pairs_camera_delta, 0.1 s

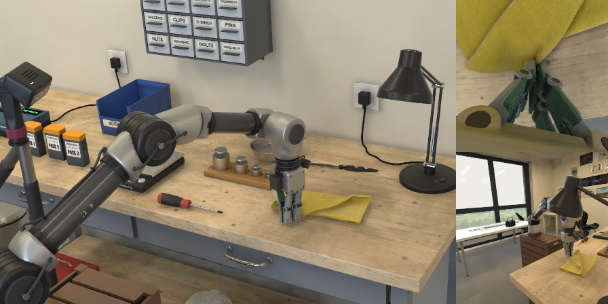R 166 168 2018, 8 90 42, 50 33 -80, 3. Camera 1942, -7 -90 -43

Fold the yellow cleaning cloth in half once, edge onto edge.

position x=-1 y=-5 z=+0 rotation rx=+0.6 ry=+1.0 rz=+0.8 grip=-3
